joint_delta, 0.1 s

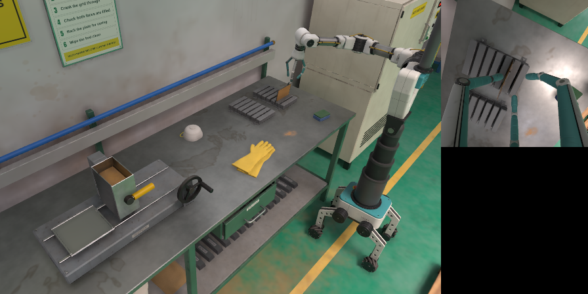R joints 87 17 -80 76 79 -96 -113, 700 -41 187, 9 -1 -100, -98 17 -9, 60, tips 0 -36 199, 31 18 200, -32 18 200. Torso joints 406. Base. Camera -269 1853 1250, 50 -60 -63, -76 -65 1

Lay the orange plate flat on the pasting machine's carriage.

R497442487417483528425501t500500500i499500500m500500500 B500500500
